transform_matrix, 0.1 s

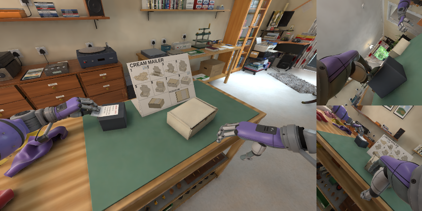R 412 -245 935, 16 18 -97, 65 72 24, 69, tips 15 5 124, 21 89 126, 4 89 125, -12 89 121. L 605 292 934, 56 -58 -59, -13 64 -76, 0, tips 15 -42 124, 22 -54 126, 5 -52 124, -13 -49 122. Base. Head 0 38. Camera 183 0 1293, 79 0 -62, 0 -100 0
right matrix: -0.742 0.652 0.157 0.412 0.671 0.720 0.177 -0.245 0.002 0.237 -0.972 0.935; gripper: 0.069; thumb: 0.015 0.005 0.124; index: 0.021 0.089 0.126; middle: 0.004 0.089 0.125; ring: -0.012 0.089 0.121
left matrix: -0.816 -0.134 0.563 0.605 -0.505 0.639 -0.580 0.292 -0.282 -0.758 -0.589 0.934; gripper: 0.000; thumb: 0.015 -0.042 0.124; index: 0.022 -0.054 0.126; middle: 0.005 -0.052 0.124; ring: -0.013 -0.049 0.122
base: 0.000 0.000 0.000
head: 0.001 0.664

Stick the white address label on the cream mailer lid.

right matrix: -0.742 0.652 0.157 0.412 0.671 0.720 0.177 -0.245 0.002 0.237 -0.972 0.934; gripper: 0.068; thumb: 0.014 0.004 0.124; index: 0.021 0.089 0.125; middle: 0.004 0.088 0.125
left matrix: -0.818 -0.134 0.560 0.604 -0.502 0.643 -0.579 0.291 -0.282 -0.754 -0.593 0.932; thumb: 0.018 -0.067 0.112; index: 0.019 -0.035 0.118; middle: 0.005 -0.046 0.121; ring: -0.012 -0.045 0.120
head: -0.001 0.664
